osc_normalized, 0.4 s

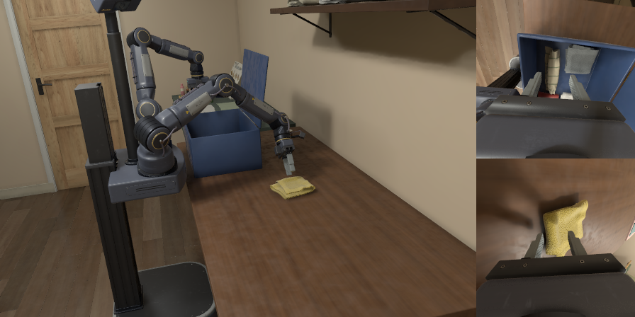R 600 -193 56, 0 -59 -81, 0 -81 59, 49. L 328 433 273, 0 0 -100, 100 0 0, 56. Base. Camera 72 -1767 711, 18 93 -33, 97 -22 -8

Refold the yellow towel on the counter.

[0.003, -0.042, -0.119, 0.000, 0.000, 0.000, 0.11, -0.002, -0.001, 0.000, 0.000, 0.000, 0.000, -0.03, 0.000, 0.000, 0.000]
